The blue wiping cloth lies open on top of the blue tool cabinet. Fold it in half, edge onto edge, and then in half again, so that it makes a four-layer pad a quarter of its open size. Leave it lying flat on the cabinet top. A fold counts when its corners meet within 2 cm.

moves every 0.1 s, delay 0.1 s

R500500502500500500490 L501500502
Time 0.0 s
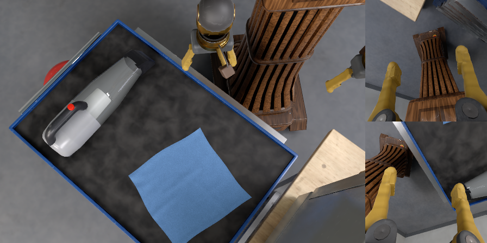C573 R516704352501600500400501491100e516597414 L604709340500600500400500491100e670636376

R500500492499505500500 L500499502
R501501476498512501500
R502504460498518501500
R503507448497521502500
R503512442497523501500
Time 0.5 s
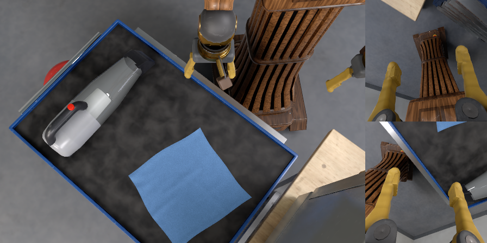C573 R516705342499600499400499507090e520600406 L604709340500600500400500491100e670636376

R503517440496524501500
R503521441496524501500
R503525442496524502500
R503529444496523502500
R503533446496524502500
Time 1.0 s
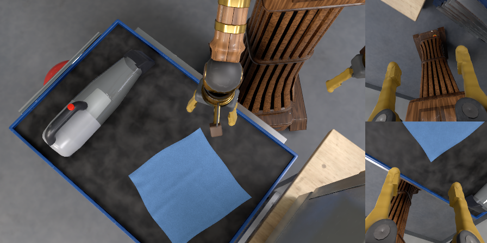C573 R517713318496600496408498539090e528611385 L604709340500600500400500491100e670636376

R503537450496524502500
R503541453496524501500
R503546458496524501500
R502550464496524501500
R502549473496524502500
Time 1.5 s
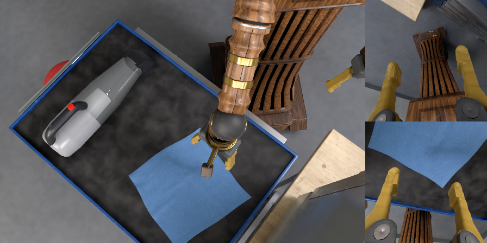C573 R518728300493600494423498564090e533626371 L604709340500600500400500491100e670636376

R501543482496523502500
R501530491496519502500
R500517497
hold
hold
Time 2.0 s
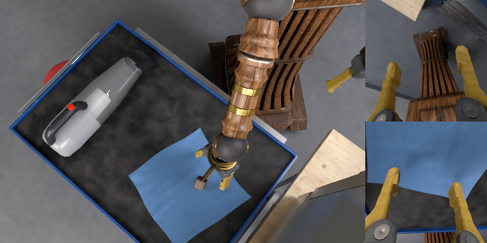C573 R518742293489599493443499582090e538642362 L604709340500600500400500491100e670636376

hold
hold
hold
hold
R500498503
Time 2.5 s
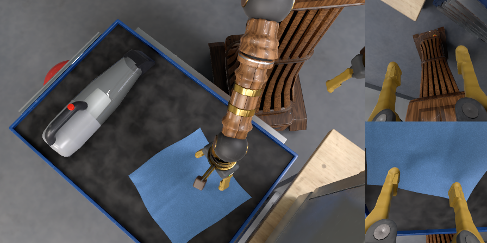C573 R518742293488599492443500582090e538642362 L604709340500600500400500491100e670636376

R499497504
hold
hold
hold
R500499503
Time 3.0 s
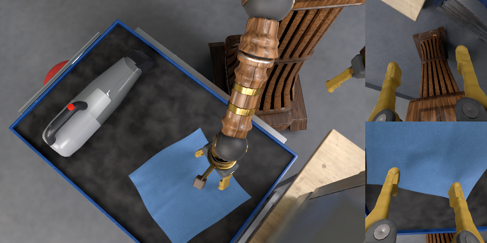C573 R518742293488599492443500582090e538641362 L604709340500600500400500491100e670636376

hold
hold
R500509502
R500518501
R500522501
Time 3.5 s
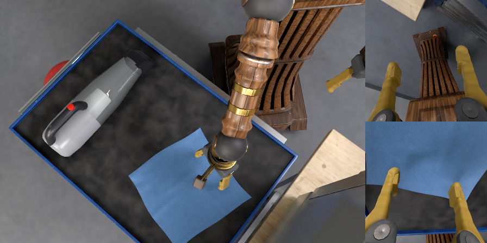C573 R518743293488599492443500582090e538642362 L604709340500600500400500491100e670636376

R500519501499501500500
R500513502
R501507504499500500500
R504503512500497500500
R508502521500494500500 L497500500499501500460
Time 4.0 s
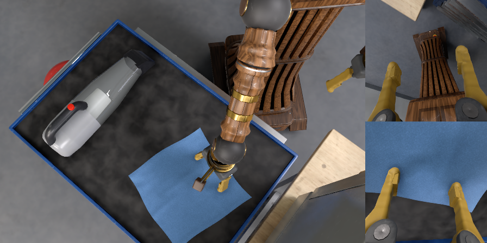C573 R518749293488599492443500582090e538647360 L604709340500600500400500491100e670636376

R512502530500492500500 L488500494495505502460
R514502537500491499500 L477501486490510504460
R516502540500490499500 L466502479486513505460
R516502541500490499500 L460505475484515505463
R516503541500490500500 L457507473483516506500
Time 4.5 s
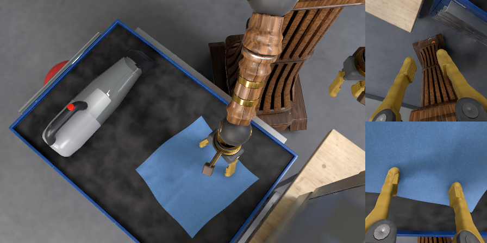C573 R524749306490599490433500575090e540636364 L595710334495599488400495503027e664637375

R516503540500490500500 L456509473483517506500
R514503536500490500500 L456511473483517506500
R512501529500490499500 L456514473483516506500
R507495520 L456516473482516506500
R503488513500496499490 L457519474482516507500
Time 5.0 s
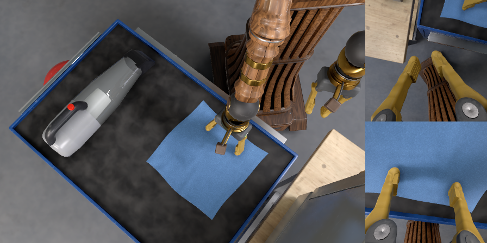C573 R528749317490599489425500566090e542630368 L580715324484594471404491525022e656642373

R495479514499499500490 L458521475482517507500
R488475520499500501460 L460523477483517507500
R479477530498500502460 L462526479483517506500
R473481537498500502460 L464529481483517506500
R469487543498500502471 L467534483483516506500
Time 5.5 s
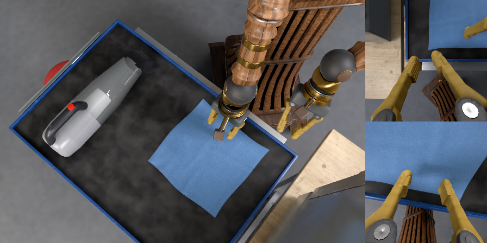C573 R525742324490599487423501564041e540622373 L563724313468584457413492548022e647651371

R468492544498500502500 L471536486483516506500
R472498539498500502500 L479535491483516506500
R478502531498500502500 L487530496484516506500
R486503520 L493520501488512505500
L498511504493507503500
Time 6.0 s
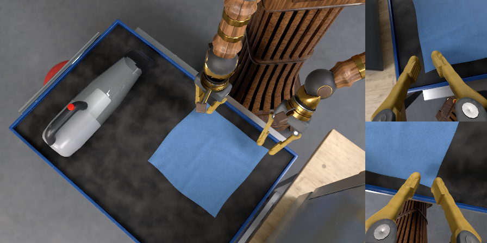C573 R514740339488598484423501564022e533615379 L554737307452571448426498567022e641664369

hold
hold
hold
hold
hold
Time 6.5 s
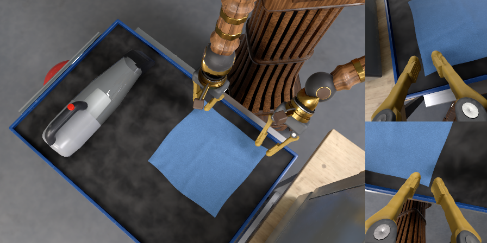C573 R513740340487598484423501564022e532615380 L553739307448567447428500570022e643668369

hold
hold
hold
L503500507
hold
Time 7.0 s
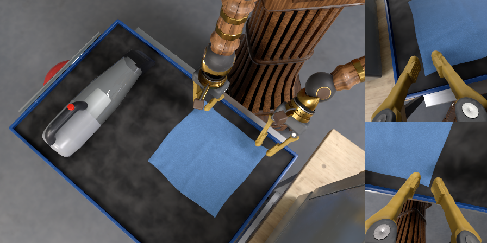C573 R513740340487598484423500564022e532615380 L553739307448567447428500570022e643668369

hold
L502501506
hold
hold
R500508503500502501500 L499511504499500500500
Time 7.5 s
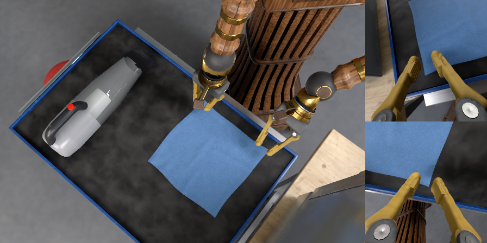C573 R513740340487598484423500564022e532615380 L553738307448567447428500570022e643668369

R500516504500504501500 L498520502
R501521503 L498526502499500501500
R500522503 L500524503499500500500
R500517502 L501519506
R500512503 L502514507
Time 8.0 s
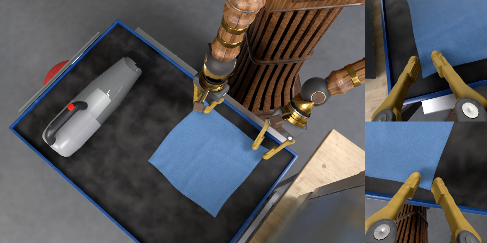C573 R513747340486598485426500567022e533621375 L552746306448566446428500570022e641675369

R501507501 L501509508
R502503499500500500492 L500505508500500500493
R503503498 L498505509
R503503498500500500490 L497505510501500499490
R503503498500500500493 L498505509501500499493
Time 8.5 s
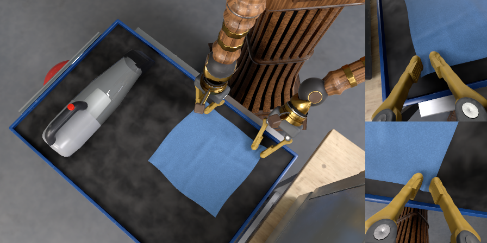C573 R514749340486598484426500567012e533622374 L551747307447565446429500570012e641676369

R503503498500500500495 L498505509500500499494
L500505507500500499500
R501503500 L501505506
R500503500 L501505506
hold
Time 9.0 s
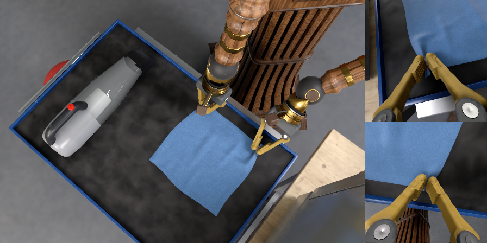C573 R516749339486598484426500567002e534623373 L550747308447565446429500570002e640677369

hold
hold
R499493501 L501495506
R499482502 L501484506
R499466503502499499500 L502468506e501480499
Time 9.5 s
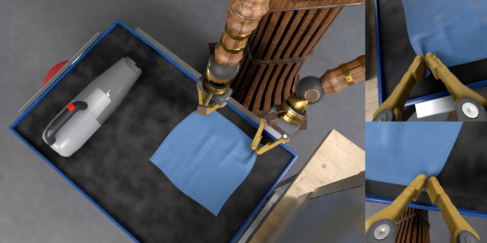C573 R515748338486598484426500567002e534621374 L549746308447566446429500570002e640675369

R501452506503499498500 L505454508
R504442508504499497500 L507443511
R507436511505499496500 L509437513
R510433515505499496500 L511433517500499500500e516456503
R513432520505499496500e504471542 L514432520
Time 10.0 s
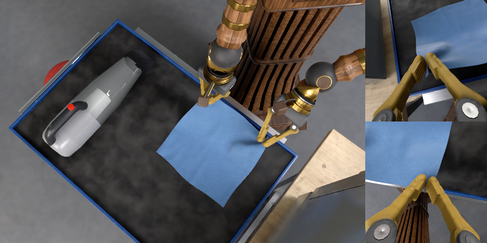C573 R517729340490599488425500566002e534609385 L551727309447565446429500570002e643662369

R516433523505499496500 L517433524
R518434526506499496500 L519434526
R520436528506499496500 L520436529
R522439530506499496500 L522440530
R521448529506499495500e519492526 L521448528500499500500
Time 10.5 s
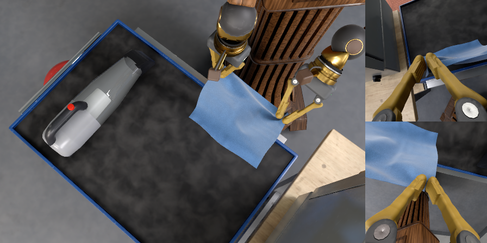C573 R524703349495600495424500565002e537596409 L558701318448565445428500569002e653641373

R518459525505499496500e537499511 L518460524
R512474516504499497500e537503495 L511475517
Re526505489
hold
L500499504
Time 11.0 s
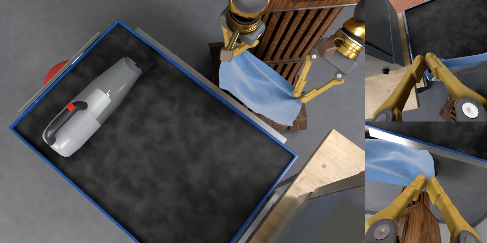C573 R530692356499600503423498564002e547593420 L563688324448565445427500569002e661630379

hold
hold
R500492500
hold
R499491501
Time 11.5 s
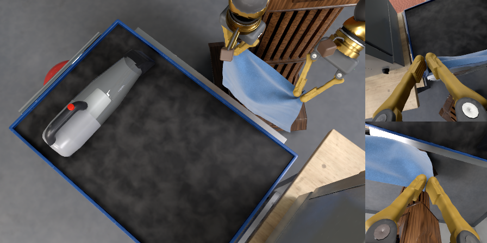C573 R530692356500600503423498564002e548593420 L563688324448565445427500569002e661630379

R500489500e502503486
R500487500e504503487
R500486499e505503487
R500488500497500499500e503503487
hold
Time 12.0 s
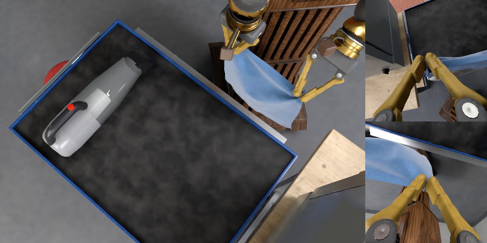C573 R529691356499600503423498564002e550593420 L563688324448565445427500569002e661629379

hold
hold
hold
hold
hold
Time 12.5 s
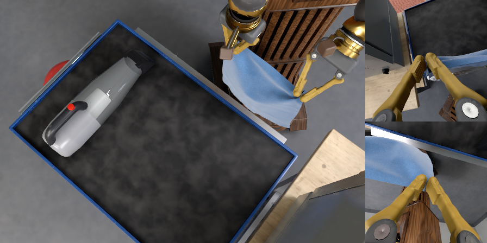C573 R529690356500600503423498564002e550593420 L563688324448565445427500569002e661629379

R497508497496500501500 L498516500499500501500
R493522492494500502500 L495531496497500503500e495533482
R480527478491500506500 L484535484495500505500e487544478
R467527463488500511500 L473528471492500507500
R457520451484500514500 L464521459491500509500
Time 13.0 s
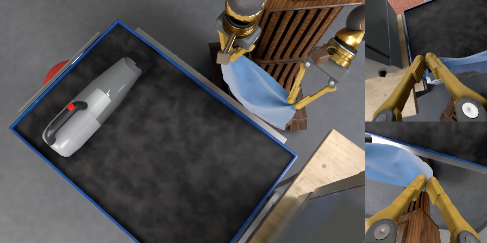C573 R526696352497600496423500564002e549594417 L560696321446561443427500569002e660635376

R454517448483500514500 L460518454489500510500
R454519449487500511500 L459520453488500511500
R456525450 L459526454488500511500
R460534455 L464534458488500511500
R466543464 L471542466489500509500
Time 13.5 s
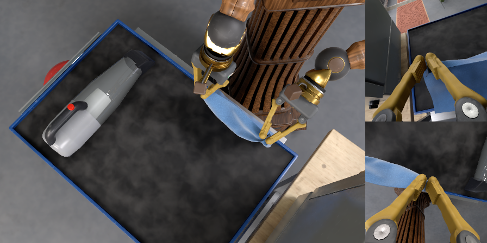C573 R508706329483596479423500564002e542601397 L543706300438543435428500569002e643660369

R477550479 L483549481493500505500e469574506
R489553493 L494553495498500501500e474557507
R501553505 L505555507505500496500e482534506
R509550513 L511553515509500491500
R513545519 L516548521513500488500
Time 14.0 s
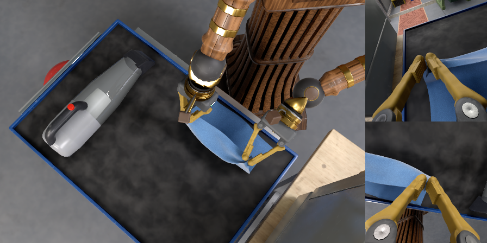C573 R503724324482596479423500564002e535610384 L539724295437540434428500569002e637678370

R516540523 L519543526515499486500
R516534524 L521537527515499486500e488482503
R516528522 L521531526514499487500e493490502
R511518516 L517522521510500490500e496499501
R506510510 L511513516e495503501
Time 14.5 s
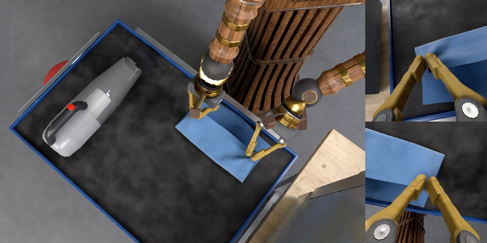C573 R509739332482596479423500564002e535616378 L544738302445560442427500569002e635673371

hold
hold
hold
hold
hold
hold
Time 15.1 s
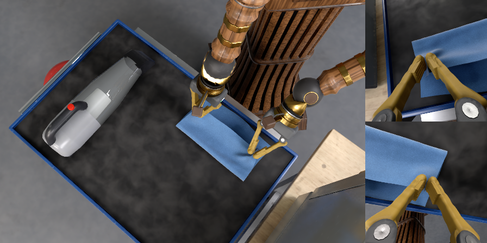C573 R510740333482596479423500564002e535617377 L546741303447564445428500569002e635672371

R499500502
R499502502
R500504502
R500504502
R499503502
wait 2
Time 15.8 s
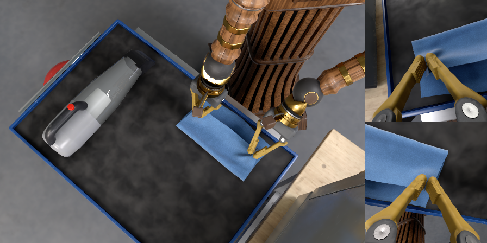C573 R510742333482596479423500564002e535619376 L546741303447564445428500569002e635672371

hold
hold
hold
hold
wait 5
R509503511501502499500 L509505514500501499500
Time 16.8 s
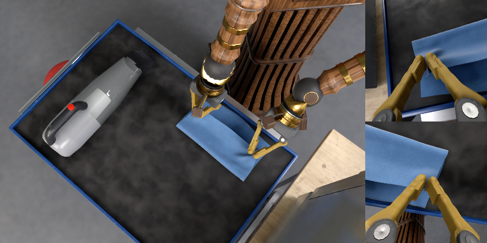C573 R510742333482596479423500564002e535619376 L546741303447564445428500569002e635672371

R518508520503505497500 L515510520501502499500
R525511528504506496500 L520513525501502499500
R526512529505507496500 L522515525501502499500
R518513522 L516516520501502499500
R509513513502503498500 L509516513
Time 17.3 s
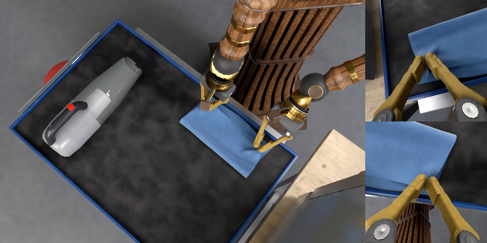C573 R518745341484597484427500569002e537619375 L551744309446565446429500571002e641673369

R502511507 L504513507
R498507504500500499511 L503509504501500499511
R496502505 L504504503
R495500506500500500520 L507502502501500499524
R493500507 L508502501
